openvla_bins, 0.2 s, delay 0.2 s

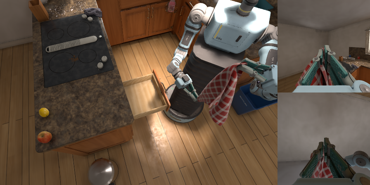R 326 31 877, 48 82 -32, 87 -40 29, 2. L 351 -87 504, -93 -37 -10, 29 -86 43, 3. Camera 1970, 0 -44 -90

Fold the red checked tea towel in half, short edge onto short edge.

121 123 123 124 129 123 0 128 128 128 128 128 128 0
